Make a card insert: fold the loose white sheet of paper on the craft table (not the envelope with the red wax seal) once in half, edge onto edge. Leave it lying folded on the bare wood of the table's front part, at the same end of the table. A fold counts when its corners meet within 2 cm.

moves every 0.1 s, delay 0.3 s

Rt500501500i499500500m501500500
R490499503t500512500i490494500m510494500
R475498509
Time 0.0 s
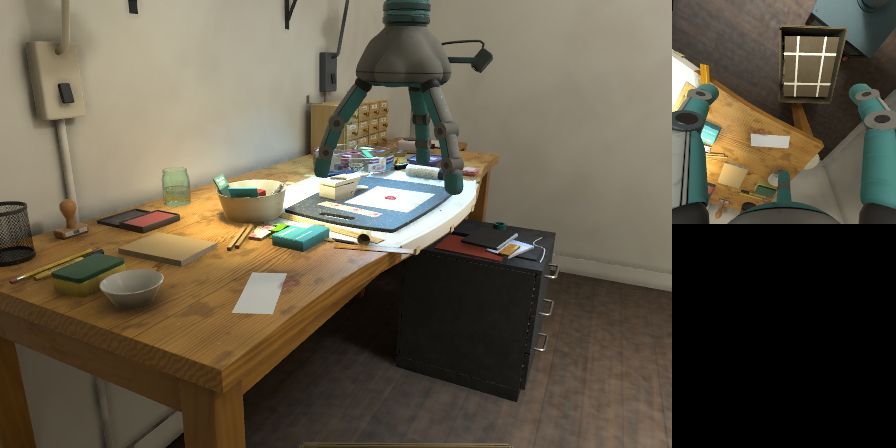C518 R520536424500600500454500411184t500394679i591553679m409553679e586433346

R466498513t500510499i491495499m509495499
R464497514t500507499i491495499m509495499
R473498510t500506500i490494500m510494500
R488500504t500506500i490494500m510494500
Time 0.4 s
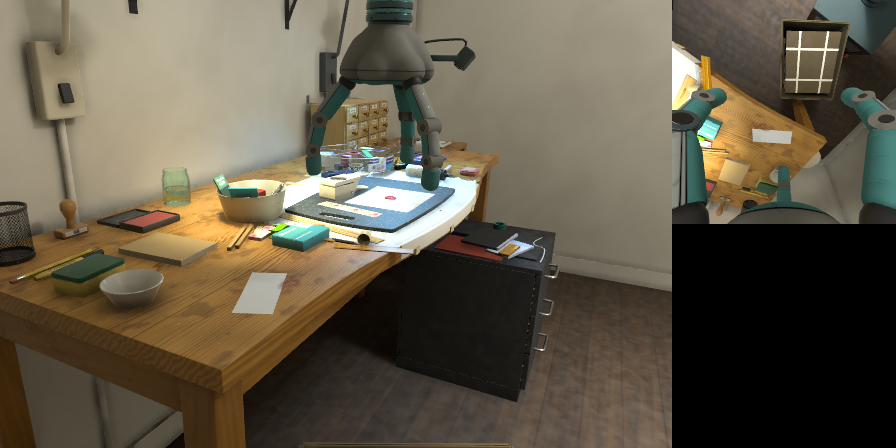C518 R513535427500600500454500411168t500406679i581547679m419547679e582435348

R498499501t500506500i489494500m511494500
Rt500507500i490494500m510494500
Rt500508500i490494500m510494500
Rt500509500i490494500m510494500
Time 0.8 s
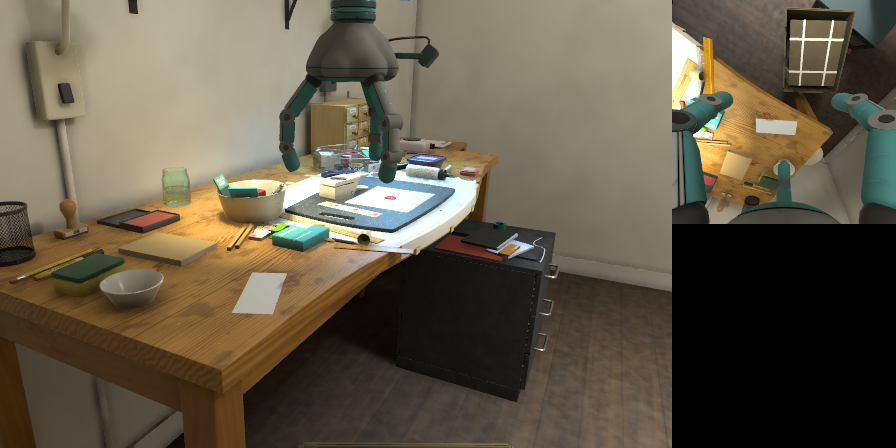C518 R504534430500600500454500411144t500415679i569540679m431540679e574443353

R500500500t500509500i490494500m510494500
R500501502501500500500t500509500i490494500m510494500
R500503506502499500500t500509500i490494500m510494500
R500506510504497501500t500510500i490494500m510494500
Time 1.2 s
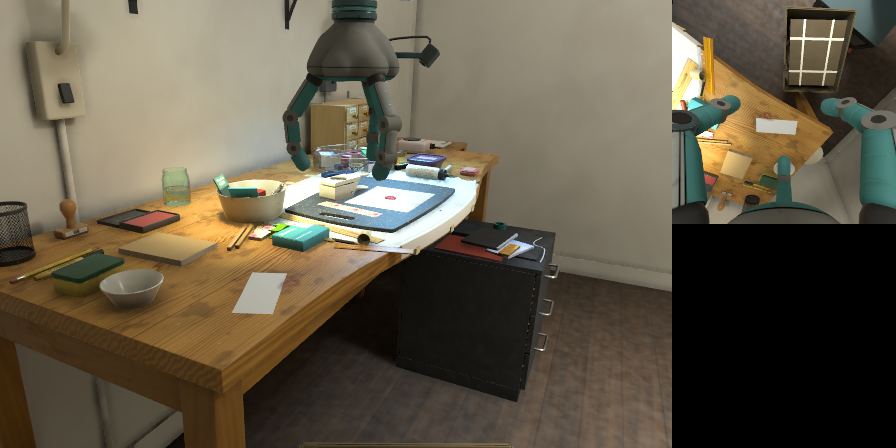C518 R504534430500600500454500411117t500425679i556533679m444533679e574443353

R500508515505496501500t500512500i490494500m510494500
R499509519507496501500t500512500i489494500m511494500
R499511522509495501500t500512500i489494500m511494500
R499512525510493501500t500512500i489494500m511494500
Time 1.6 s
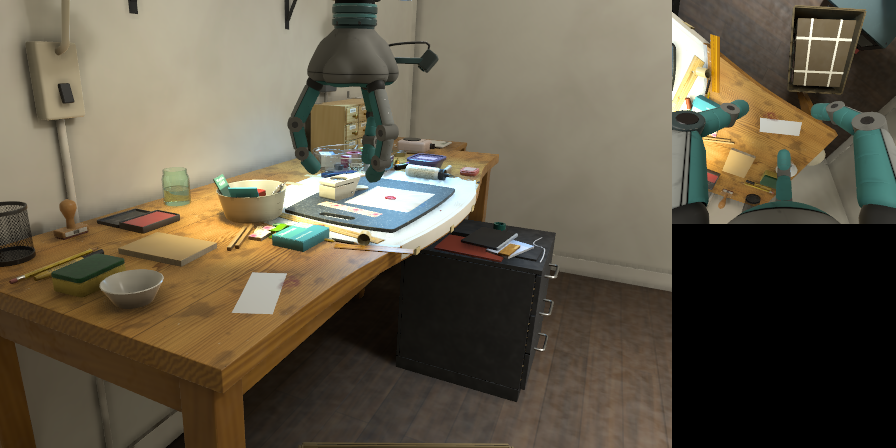C518 R504536434499600504456503410090t500438679i544525679m456525679e574443353

R499514527511491501500t500512500i490494500m510494500
R498515530512490502500t500512500i495497500m505497500
R496514531514488502500t500512500i496498500m504498500
R494513531515486501500t500503500i497498499m503498499
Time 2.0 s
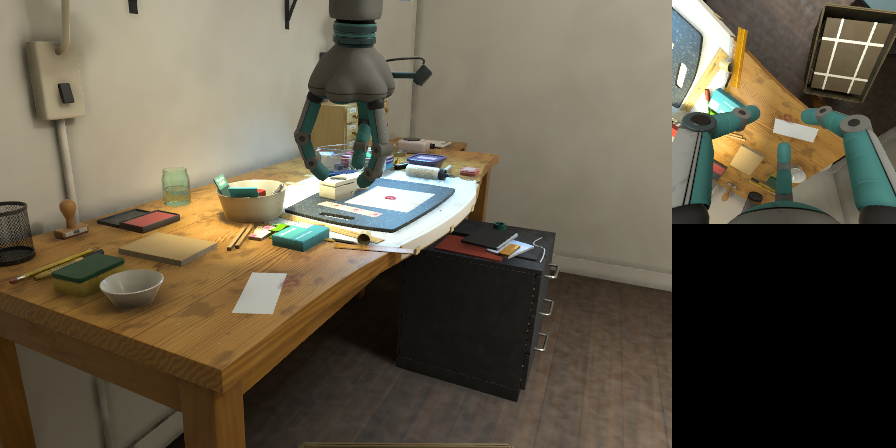C518 R503541445497599517465514407059t500454679i531518679m469518679e574445354

R492513530515485501500t500509496i485491493m515491493
R491513529515484502500t500502499i497498499m503498499
R489513526515482502500t500511496i489494494m511494494
R486512523515480501500t500499502i507504503m493504503
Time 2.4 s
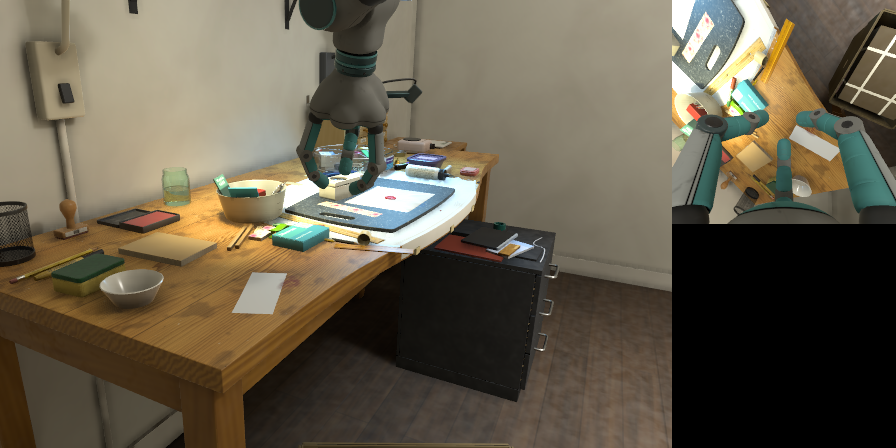C518 R500547459490593534483532407042t500465679i525514678m475514678e573447356

R484513518515479501500t500500502
R482513513515479502500t500502500i498499500m502499500
R481513507514478502500t500500501i504502502m496502502
R479513501512477502500
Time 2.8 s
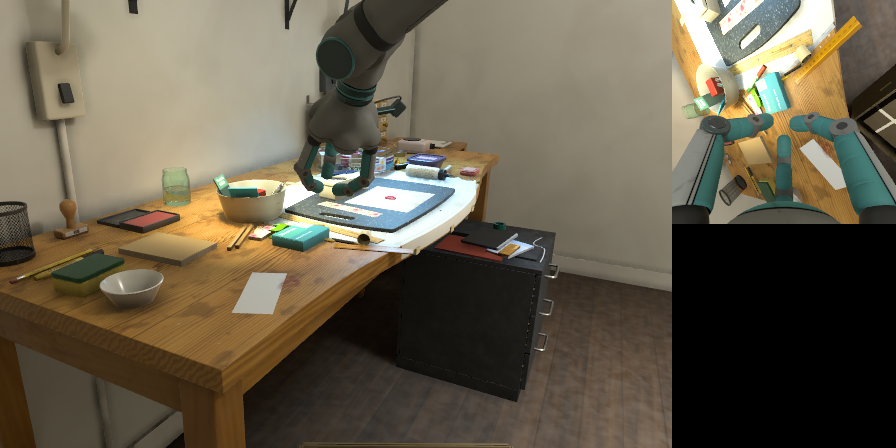C518 R494553470477585548508551414030t500471677i520511676m480511676e573451359

R479513496511477502500
R480514491511477503500
R480514486510477503500
R482514482508478503500
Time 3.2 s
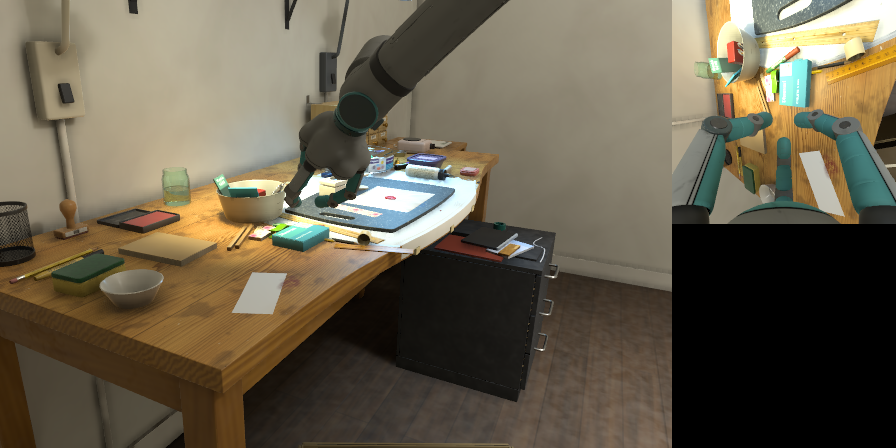C518 R484559472458574552532566432037t500471679i524514679m476514679e573454361

R483513478507479503500
R485513475506480504500
R488512474504481504500
R490511475503483504500
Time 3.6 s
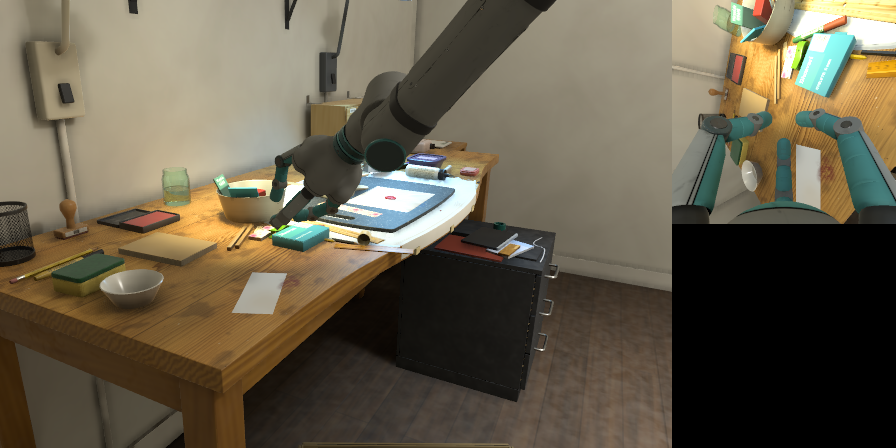C518 R475565465440566545549575456039t500471679i526515679m474514679e573456363

R492510476503485504500
R494509477502487503500e503507502
R495506480502489503500
R497504484501491502500
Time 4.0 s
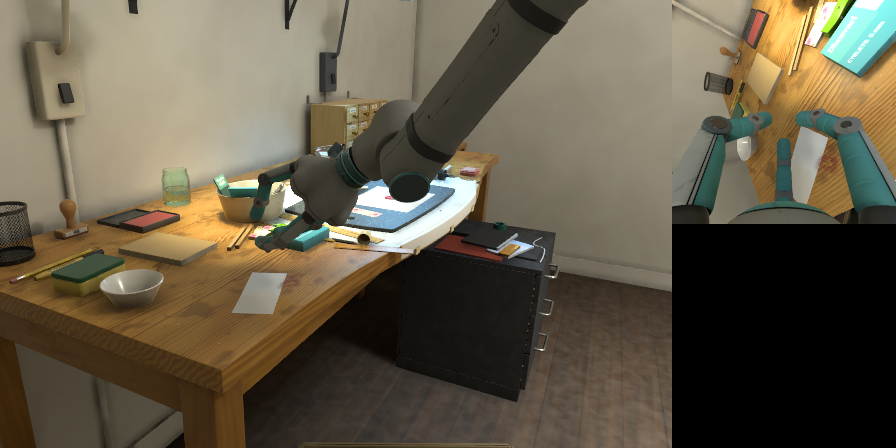C518 R470569454426560531554580475039t500471679i526515679m474514679e573458365

R498505488500493502500
R499502492
R500502496500498500500
hold
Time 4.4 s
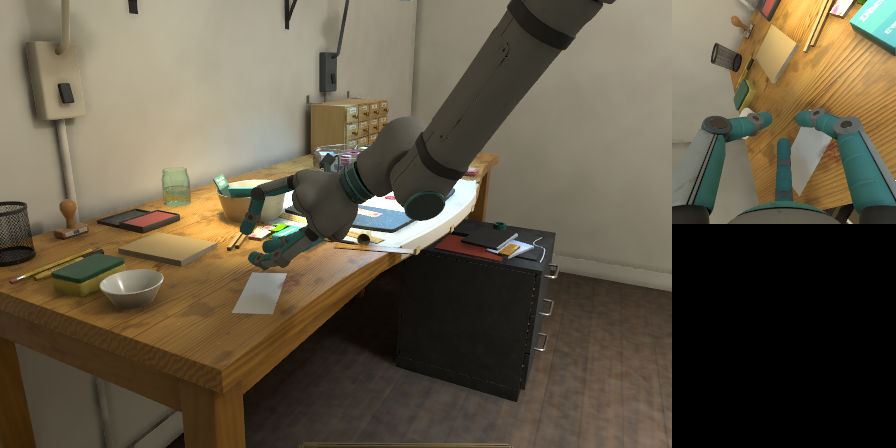C518 R468572446421557522555582485039t500471679i526515679m474514679e574460366

R500500500
hold
hold
R501515501500500501500
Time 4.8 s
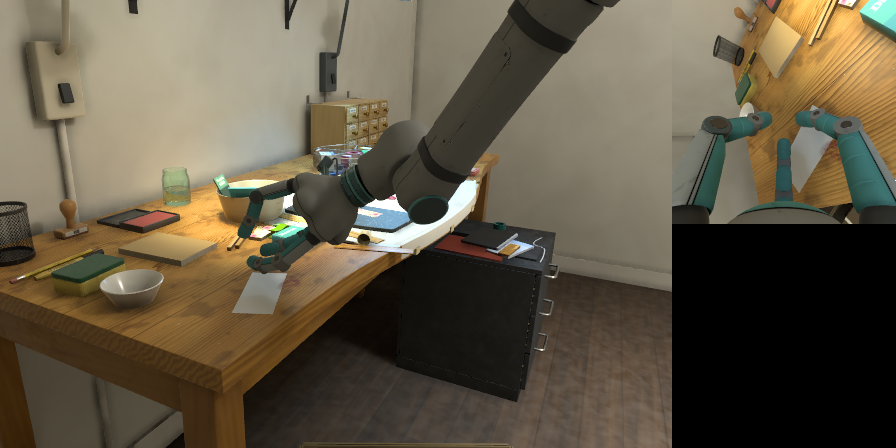C518 R467573443420556519555583487039t500471679i526515679m474514679e574461366

R501528501
R501528500
R500515501
R500508500
R500503500500501500500
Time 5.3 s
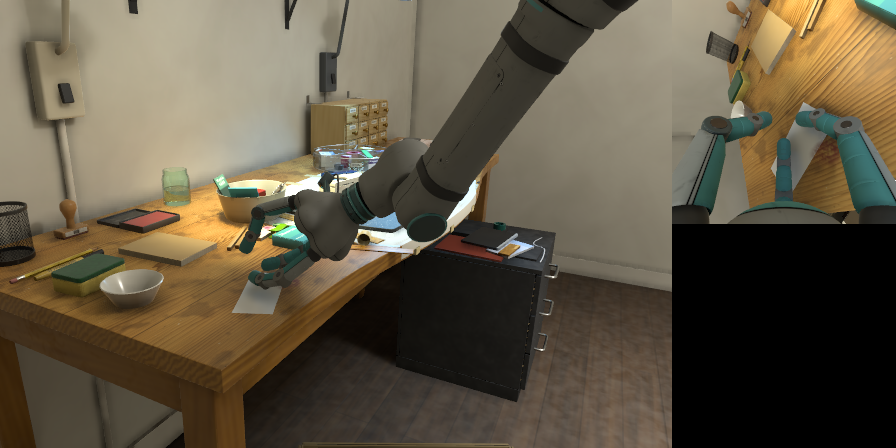C518 R468581444419556519554583487039t500470679i526514679m474514679e572465368

Ri500502500m500502500
hold
R501502499i501503500m500503500
R504501497500498500500i501503501
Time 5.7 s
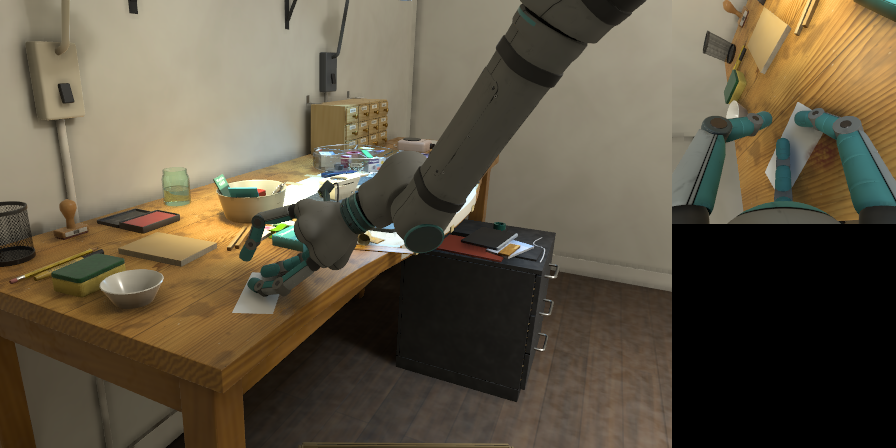C518 R468583444419555519554583487038t500470679i525513679m474513679e571468369

R507500495500495500500i501504501
R510500494500493499500m500503501
R512501493500492499500
R512501491500491500500m499503501
R513502491499491500500
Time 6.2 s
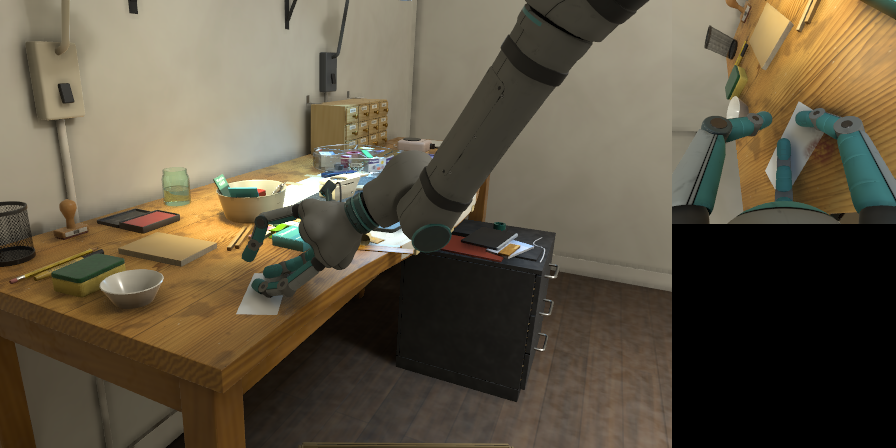C518 R469583443418555517554583489039t500470679i526514679m475514678e572467369

R513502491499491500500
R514502491500490500500
R513501491500490500500i500503501
R512501492499491500500m498503501
